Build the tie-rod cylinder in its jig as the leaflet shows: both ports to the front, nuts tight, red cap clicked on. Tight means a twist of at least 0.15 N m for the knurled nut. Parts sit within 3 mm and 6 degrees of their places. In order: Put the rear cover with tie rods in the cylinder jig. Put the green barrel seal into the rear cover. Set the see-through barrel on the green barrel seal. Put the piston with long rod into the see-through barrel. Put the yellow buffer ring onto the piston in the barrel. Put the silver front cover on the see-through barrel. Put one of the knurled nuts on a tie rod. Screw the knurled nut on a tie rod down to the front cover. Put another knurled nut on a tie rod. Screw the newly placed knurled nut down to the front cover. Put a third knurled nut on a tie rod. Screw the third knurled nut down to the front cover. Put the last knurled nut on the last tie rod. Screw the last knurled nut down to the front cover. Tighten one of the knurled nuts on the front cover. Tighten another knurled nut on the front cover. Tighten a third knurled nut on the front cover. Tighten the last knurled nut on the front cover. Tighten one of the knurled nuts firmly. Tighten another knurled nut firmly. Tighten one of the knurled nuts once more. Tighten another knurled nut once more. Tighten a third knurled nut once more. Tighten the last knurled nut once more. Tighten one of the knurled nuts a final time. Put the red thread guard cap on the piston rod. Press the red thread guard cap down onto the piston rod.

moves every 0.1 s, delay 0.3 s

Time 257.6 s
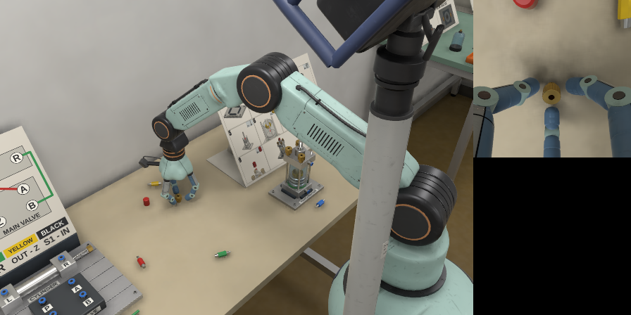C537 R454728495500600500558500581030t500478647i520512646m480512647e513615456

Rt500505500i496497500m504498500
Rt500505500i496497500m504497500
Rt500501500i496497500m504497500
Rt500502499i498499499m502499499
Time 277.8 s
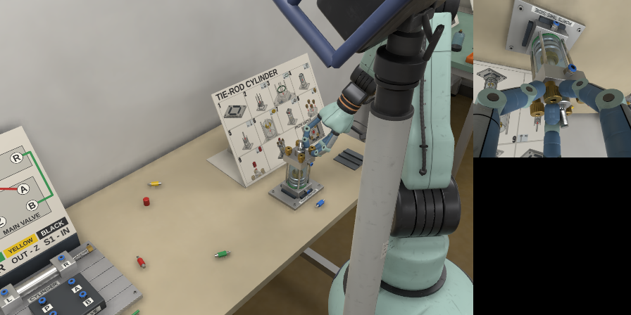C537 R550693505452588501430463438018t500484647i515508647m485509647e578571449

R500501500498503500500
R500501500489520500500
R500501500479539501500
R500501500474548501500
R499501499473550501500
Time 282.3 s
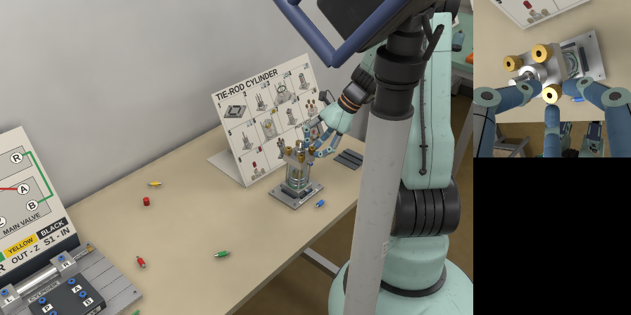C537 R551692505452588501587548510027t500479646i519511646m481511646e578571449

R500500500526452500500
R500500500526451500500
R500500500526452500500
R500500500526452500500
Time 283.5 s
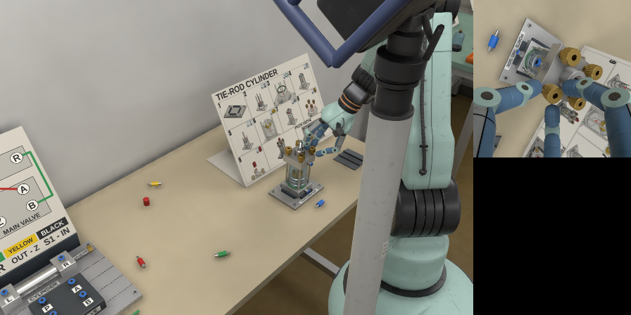C537 R551692505452588501421457544027t500479646i519511647m481511646e578571449

R500500500526452500500
R500500500524456500500t500504500i495497500m504498500
R499502500516472500500
R498503500t500504500i495497500m504497500
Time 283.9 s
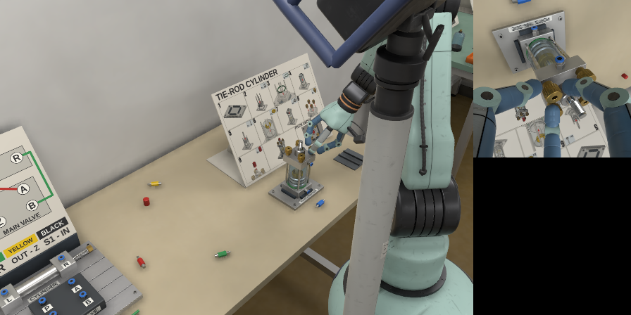C537 R551692505452588500418456463027t500479646i519511647m481511646e578571449

R499502500i499499499m502499500
Rt500502499i495498498m504497498
R500501500i495498497
Ri496498498
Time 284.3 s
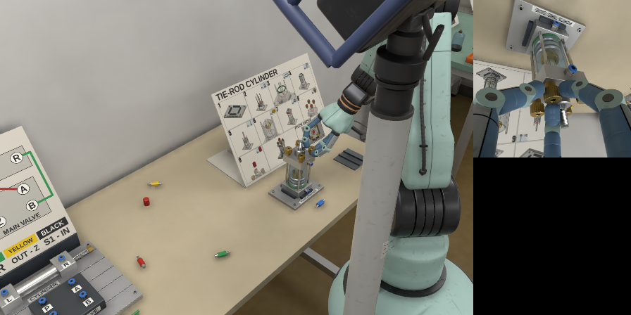C537 R550693505452588501431463438018t500483646i514508647m484509647e578571449

R500500500498503500500
R500500500489520500500
R500501500479538500500
R500501500474547500500t500502499m504497498
R500501500473549500500i495499498
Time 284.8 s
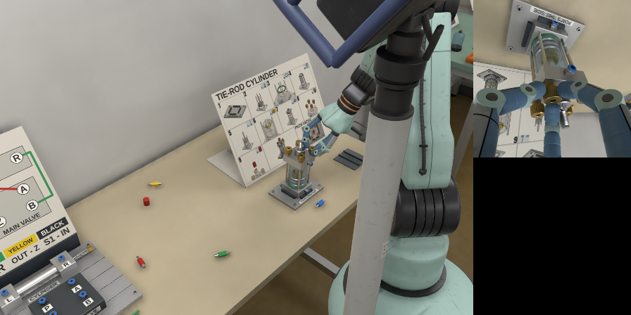C537 R550693505452588501420457458018t500483646i514507646m485509646e578571449

R500500500474548500500t500503499i494499498m505496498
R500500500474548501500i493500497
R500500501474549501500i492500497
R500499501473549501500
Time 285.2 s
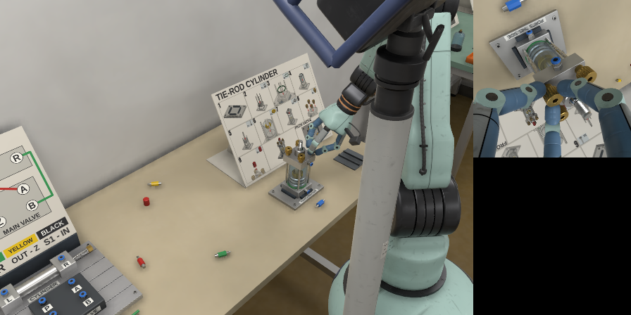C537 R550693505453588501416454528017t500484646i515506647m485509646e578571449

R500499500473548501500i491501497m503497498
R500500500474548500500
R500501501474549500500i490504497m503495498
R500501501473549500500
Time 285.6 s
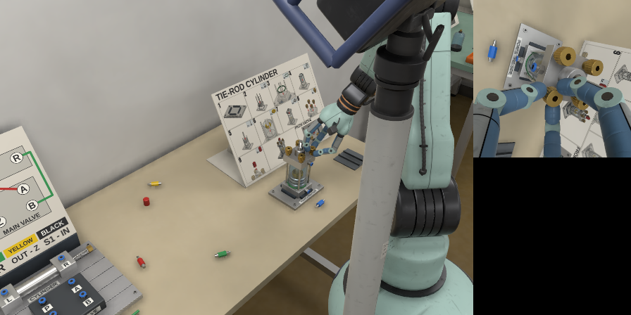C537 R550693505452588501462478590016t500485645i516504647m486509646e578571449

R501501500473548501500t500501499
R501501499474548501500i492500497m502496499
R500501499474548500500t500503498i493497496m501497499
R499500499473548500500t500504498i496495497
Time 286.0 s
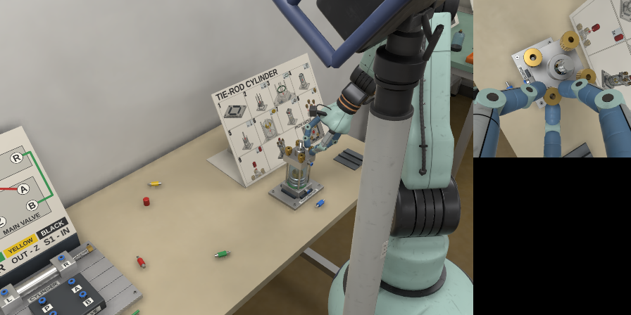C537 R550693505452588501533517593017t500483646i513510647m487508645e578571449

R499500499473548501500t500505498i497495498m500498500
R500501500474549501500
R500501500474549500500i498495499m502497499
R499501500473549500500
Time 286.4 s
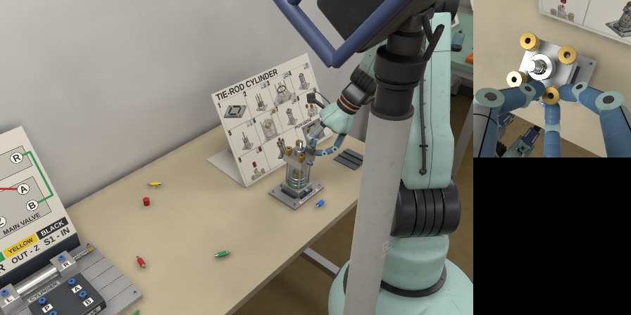C537 R550693505452588501582545536016t500482646i512510645m486508645e578571449

R499501500473549500500
R499501500473549500500
R499502500474548500500
R499502500473549501500
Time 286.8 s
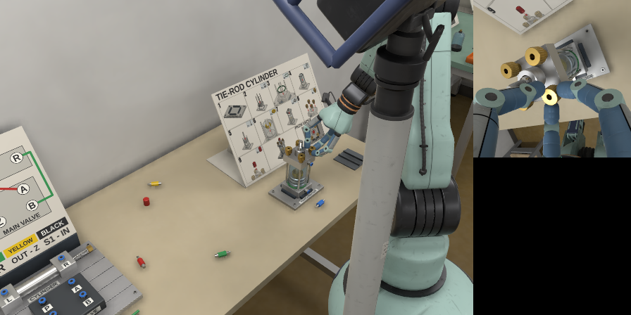C537 R550693505452588501578543455016t500483646i513506646m486507646e578571449

R499501499474548501500i495501499
R499501499474548500500
R498501500474548500500i496502499m504495497
R499500500475546501500t500502499m503496498
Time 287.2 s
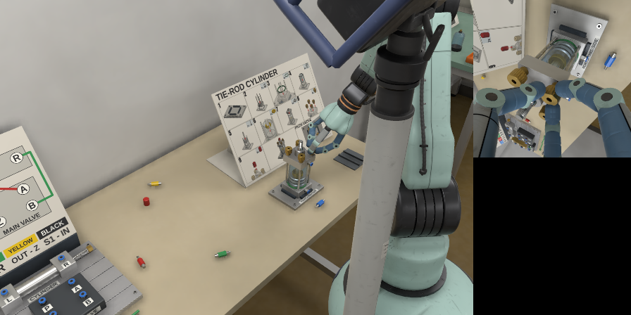C537 R551693505452588501523514404016t500484646i514505645m485509646e578571449

R500499500484528501500t500501500i499500500m501498499
R501498500495507500500t500498500i501500500m499500500
R500498501510481499500t500496500i503500500m497502500
R500499501521462500500
